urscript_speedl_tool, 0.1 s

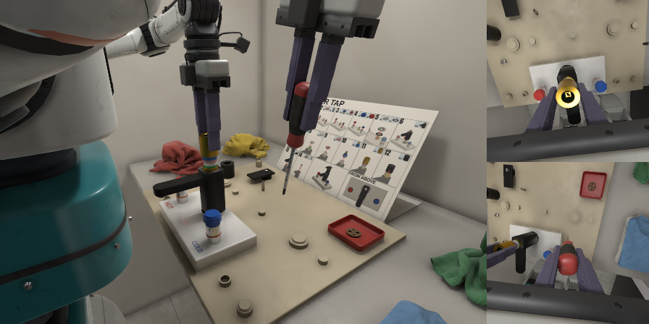R 85 80 389, -11 98 18, 52 21 -83, 29. L -78 161 535, 0 100 0, 53 0 -85, 41. Base. Camera 382, -1 36 93, 100 2 0

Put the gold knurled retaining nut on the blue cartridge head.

speedl(in_tool([0.000, 0.000, 0.000, 0.00, 0.00, 0.00]), a=5) # right
rq_move(254) # right
speedl(in_tool([0.000, -0.001, 0.016, 0.00, 0.00, 0.00]), a=5) # left
rq_move(194) # left
set_base([0.000, 0.000, 0.00])
